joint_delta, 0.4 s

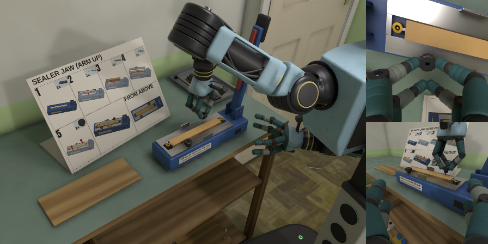R joints -28 11 -66 118 -67 -9 135, 206 196 92, 56 83 -2, 83 -56 1, 112, tips 19 -66 131, 19 66 131, -19 66 131, -19 -66 131. L joints -23 126 6 126 -71 56 158, 376 315 94, 0 0 -100, -47 88 0, 18, tips 18 18 130, 19 -17 130, -19 -6 127, -19 5 127. Torso joints 651. Base. Camera -430 750 757, 71 -33 -62, -39 -92 4

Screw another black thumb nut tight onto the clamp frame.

Rt500500500i500500500m500500500r500500500 L493500498500494494502485t500486495i500523490m500511495r500489495 B500500500
